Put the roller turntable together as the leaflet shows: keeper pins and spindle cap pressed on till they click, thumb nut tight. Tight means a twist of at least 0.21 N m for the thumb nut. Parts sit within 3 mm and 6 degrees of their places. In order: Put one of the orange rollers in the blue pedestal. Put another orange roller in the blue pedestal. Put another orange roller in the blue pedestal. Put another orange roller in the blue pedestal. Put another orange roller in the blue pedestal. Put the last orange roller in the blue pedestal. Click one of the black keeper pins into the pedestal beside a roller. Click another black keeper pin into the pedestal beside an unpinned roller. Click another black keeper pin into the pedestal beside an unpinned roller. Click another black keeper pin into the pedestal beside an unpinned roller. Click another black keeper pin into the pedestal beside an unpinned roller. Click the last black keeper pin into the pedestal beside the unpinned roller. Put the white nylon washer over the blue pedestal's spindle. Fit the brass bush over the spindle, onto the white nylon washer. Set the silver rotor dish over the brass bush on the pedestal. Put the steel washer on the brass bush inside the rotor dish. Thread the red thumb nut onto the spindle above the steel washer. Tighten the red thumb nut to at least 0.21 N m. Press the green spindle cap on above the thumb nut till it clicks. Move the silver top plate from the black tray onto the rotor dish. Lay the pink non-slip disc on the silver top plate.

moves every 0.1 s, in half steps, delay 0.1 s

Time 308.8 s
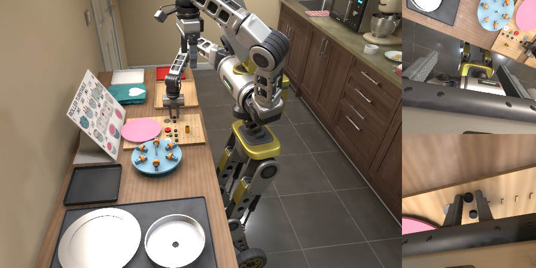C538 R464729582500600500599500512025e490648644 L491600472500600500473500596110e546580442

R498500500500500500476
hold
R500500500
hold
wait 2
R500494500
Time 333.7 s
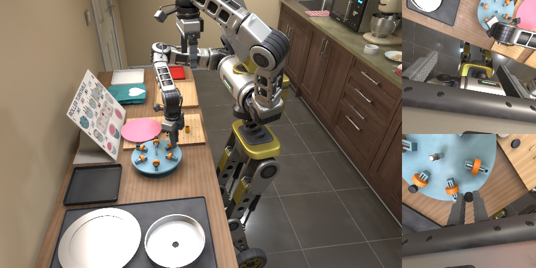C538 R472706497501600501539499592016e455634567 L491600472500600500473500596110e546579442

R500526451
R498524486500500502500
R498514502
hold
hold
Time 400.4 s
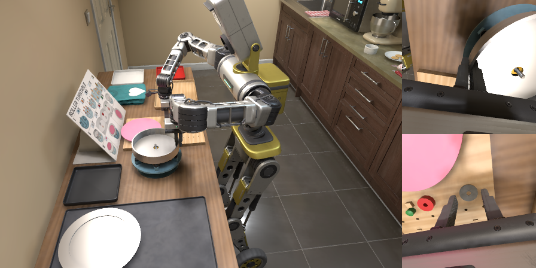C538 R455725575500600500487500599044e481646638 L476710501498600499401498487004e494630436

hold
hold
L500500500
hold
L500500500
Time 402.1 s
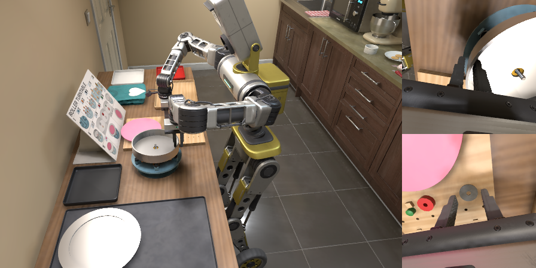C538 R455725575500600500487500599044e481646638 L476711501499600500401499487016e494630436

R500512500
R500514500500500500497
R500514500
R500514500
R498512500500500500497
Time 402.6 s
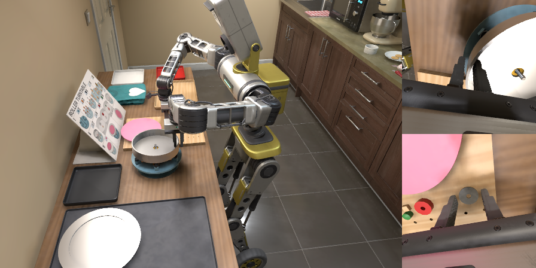C538 R455728575500600500487500599044e480647637 L476711501499600500401499487016e494630436

R498508500
hold
R500504500
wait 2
R500504500500502500503
R500504500500502500496
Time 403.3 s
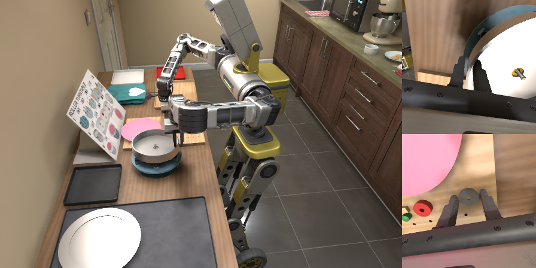C538 R455729575500600500487500599041e480647637 L476711501499600500401499487016e494631436

R500504498500500500496
hold
R500504500500500500496
hold
R500504500500500500496
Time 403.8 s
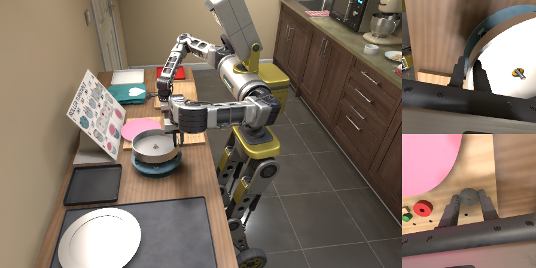C538 R455729575500600500487500599036e480647637 L476711501499600500401499487016e494631436

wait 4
R500494500
R500484500
R500478498
R500478498
R500484500
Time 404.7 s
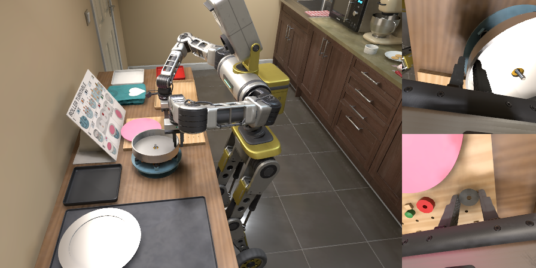C538 R455726574500600500487500599035e480646637 L476711501499600500401499487016e494631436

R500494500
hold
hold
R495464491
R493430481
R489430468
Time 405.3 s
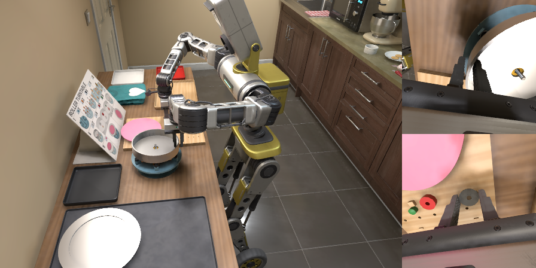C538 R455722574500600500487500599035e481645638 L476711501499600500401499487016e494630436

R487450459
R483460457
R483462455
R482464450
R479470448e463476455
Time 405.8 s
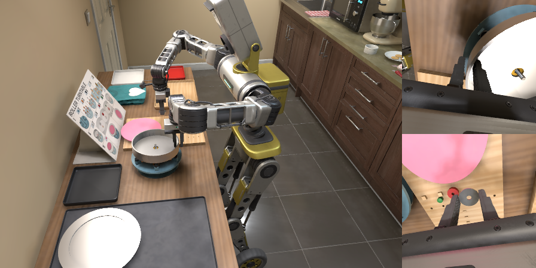C538 R451707563500600500487500599035e473640631 L476711501499600500401499487016e494630436

R477474447
R477476445
R475482443
R472488440
R472490440
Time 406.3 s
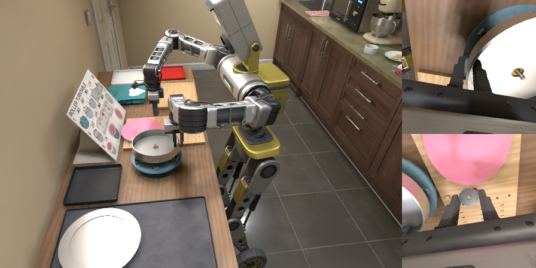C538 R445700548500600500487500599035e464635617 L476711501499600500401499487016e494630436

R474490441
R476492437
R477496435
R477496435e483494434
R478496439 Le502494502
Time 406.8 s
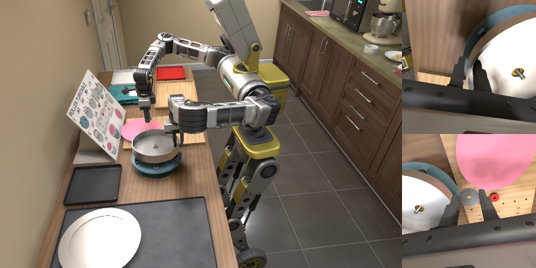C538 R438698531500600500487500599035e457635600 L476711501499600500401499487016e494630436

R486496463
R496498487
hold
hold
L500500500500500500493
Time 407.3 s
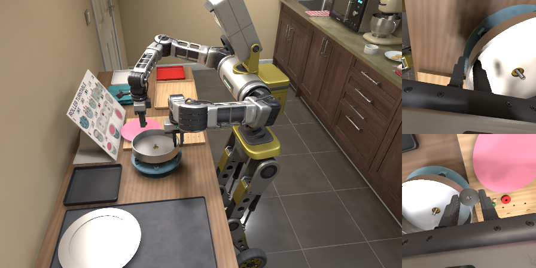C538 R436697523500600500487500599035e455634592 L476711501499600500401499487016e494630436

hold
hold
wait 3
L500502500
hold
hold
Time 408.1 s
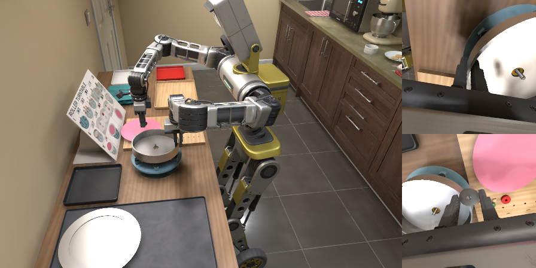C538 R436697523500600500487500599035e455634592 L476711501499600500401499487009e494630436

L498500500
hold
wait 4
L498500498
hold
L500500500
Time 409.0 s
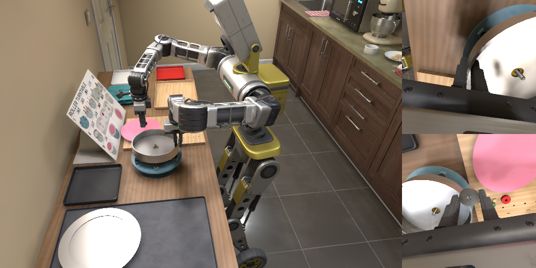C538 R436697523500600500487500599035e455634592 L476711501499600500401499487009e494630436

hold
hold
hold
L500500498
L498500498
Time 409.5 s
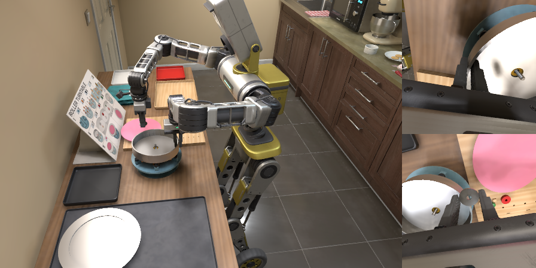C538 R436697523500600500487500599035e455634592 L476711501499600500401499487009e494630436

hold
L498500498
hold
hold
hold
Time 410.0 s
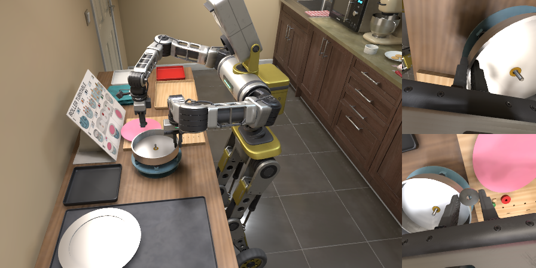C538 R436697523500600500487500599035e455634592 L475711500499600500401499487009e495630436

hold
L502498500500500500511
L504490501
L504458499
L502432498
L500450500
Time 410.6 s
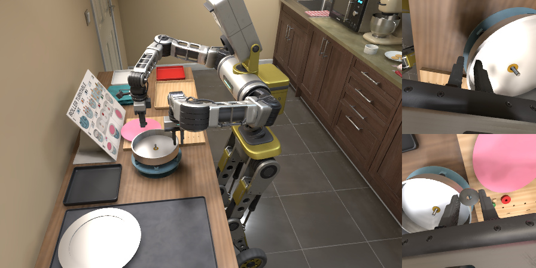C538 R436697523500600500487500599035e455634592 L476705500499600500401499487020e496628435

L500482500
hold
hold
L495478469500500500506
L490460437500500500511
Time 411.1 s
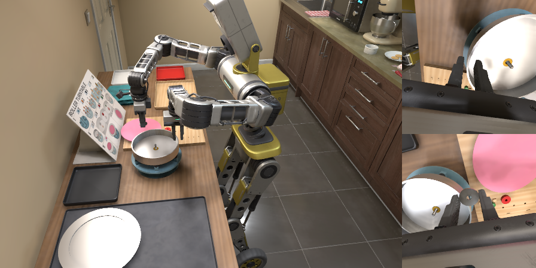C538 R436697523500600500487500599035e455634592 L476700499499600500401499488022e497625434

L486466414
R500500498 L482484406500500500505e555500438
R504500490 L478494401
R510498479 L476496401500500500505
R520498465 L472500404
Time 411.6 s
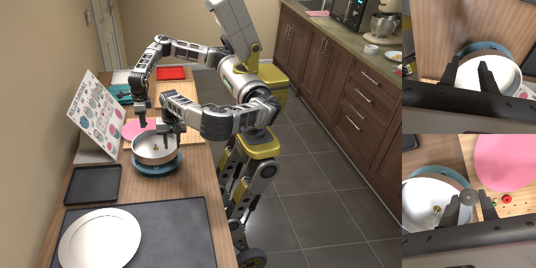C538 R437697521500600500487500599035e455633590 L471694472498600500401498487041e514625415

R530500454 L465504409498500500505
R533504451 L460504412
R533504451 L458502412498500500505
R535502451 L458504412e516508489
R535502451 L458506412500500500505
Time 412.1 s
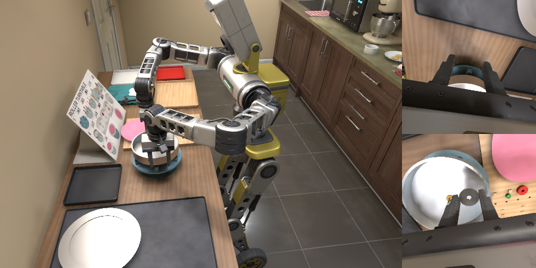C538 R444698509500600500487500599035e454633581 L462694450499600500401499487051e521629410

R527502458 L458504414
R520504465 L458504414500500502504
R517504470 L456502413
R517502472 L459502418
R509500483 L476504449498500500500
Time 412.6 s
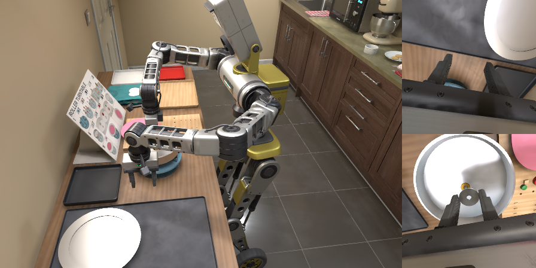C538 R451698499500600500487500599035e454634571 L451695426499600500401499487060e522632409

R503500494 L493502483
hold
hold
R498508500
R498518500
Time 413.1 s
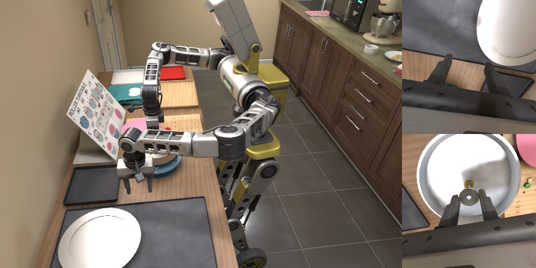C538 R452699497500600500487500599035e455634569 L449696422499600500401499488060e520633409

R498524500
R500524500
R500522500
R500520500
R498512500
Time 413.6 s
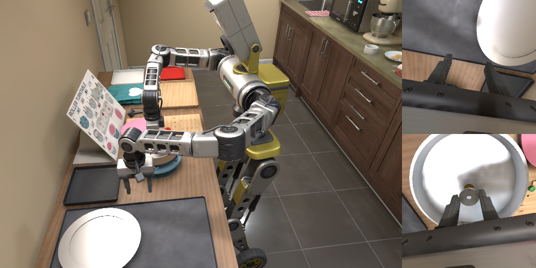C538 R452705497500600500487500599035e454637569 L449696422499600499401499487060e520633409

hold
R500500500
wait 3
R502500500
hold
hold
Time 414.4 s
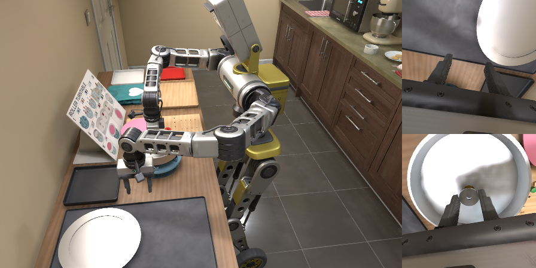C538 R452706497500600500487500599035e454638568 L449696422499600500401499487060e520633409

R500502502
hold
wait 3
R500500498
R500502498
R500504498
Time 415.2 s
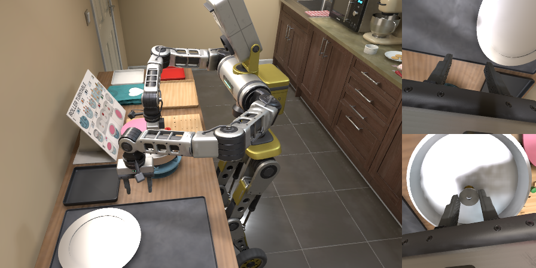C538 R452706497500600500487500599035e454638568 L449696422499600499401499487060e520633409

R502504500
R502504500
R502504500
R500506500
hold
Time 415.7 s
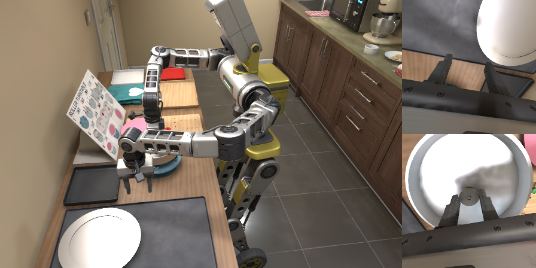C538 R452707498500600500487500599035e454639568 L449696422499600499401499487060e520633409

hold
hold
R500504498
R502510498
R502514500
R502514500
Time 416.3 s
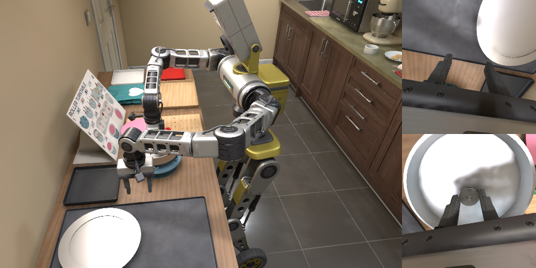C538 R452709497500600500487500599035e454640568 L449696422499600499401499487060e520633409

R500514500
R500512500
R500508500
hold
hold
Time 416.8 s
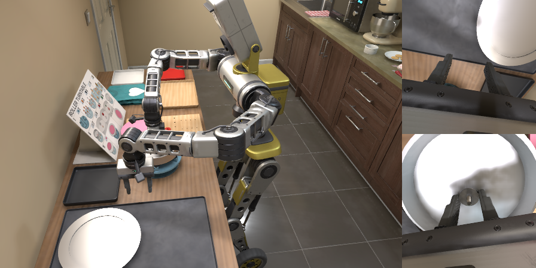C538 R452712497500600500487500599035e454641568 L449696422499600500401499487060e520633409

hold
R500500500500500500514
R500500500500500500508
R498500500500500500496
hold
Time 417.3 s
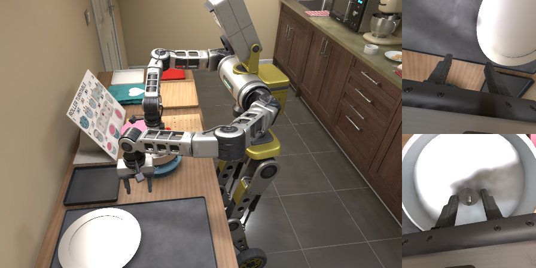C538 R452712497500600500487500599043e454641568 L449696422499600500401499487060e520633409

R500500500
hold
R500498500
R500494500e500490498
R500490500500500500503
R500490500
R502478500500500500496
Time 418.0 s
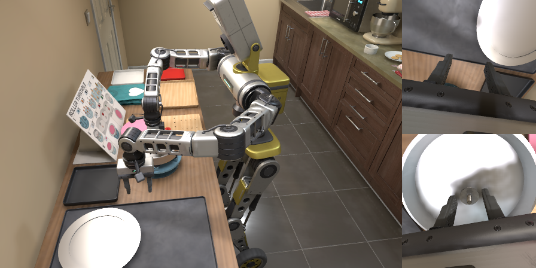C538 R452710497500600500487500599049e454640568 L449696422499600500401499487060e520632409

R502448498
R502444498
R502472500
hold
hold
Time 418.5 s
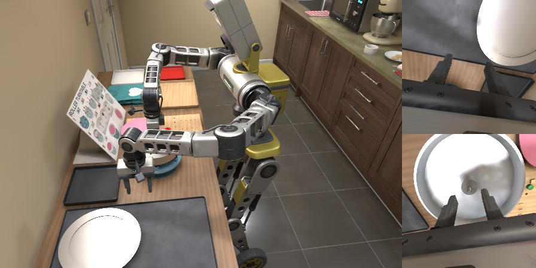C538 R452701497500600500487500599045e454635569 L449696422499600500401499487060e520633409

R500500500500500498503
hold
R500500500500500500496
hold
hold
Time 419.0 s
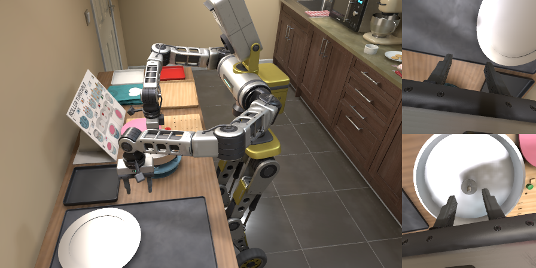C538 R452701497501600500487500599048e454635569 L449696422499600500401499487060e520633409

hold
R503488533500496500500
R505478566500494500500
R510482587500494500500
R513494591500492500503
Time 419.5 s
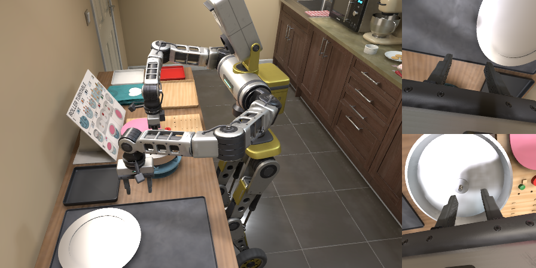C538 R453699504500600500485500599044e454634576 L449696421499600500401499487060e520633409

R513500591500492500500
R512500593502492500496e517494588
R512502593502492498500
R513506591500492498496
R511518589500494500500
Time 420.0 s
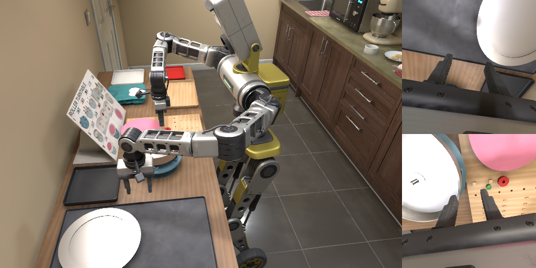C538 R456698529500600500478500597042e457633601 L449696422499600500401499487060e520633409

R512532583502494500500
R510550571502492498500
R509568556502492498500e524528547
R504582535500492500500
R503586519500494500500
